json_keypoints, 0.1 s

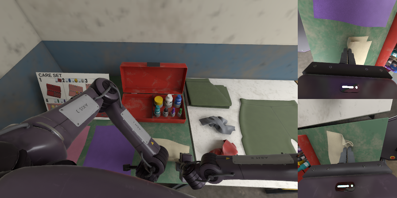R 329 -89 27, 41 11 -91, -88 -20 -42, 3. L 290 77 29, 40 11 -91, 88 21 42, 2. Base. Head 17 52. Camera 127 21 757, 59 18 -79, 30 -96 0
{"right": {"points": [280.6, -101.7, 136.0, 339.6, -86.3, 32.0, 319.4, -91.0, 22.4]}, "left": {"points": [241.9, 64.2, 137.7, 300.2, 79.5, 33.4, 280.6, 74.8, 24.1]}, "base": [0.0, 0.0, 0.000], "head": [0.300, 0.902]}

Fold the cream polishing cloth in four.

{"right": {"points": [280.9, -101.9, 136.4, 350.1, -84.2, 37.4, 309.6, -93.6, 18.0]}, "left": {"points": [241.9, 64.2, 137.7, 309.6, 81.9, 37.9, 271.3, 72.7, 19.7]}, "base": [-0.1, 0.0, 0.000], "head": [0.301, 0.902]}
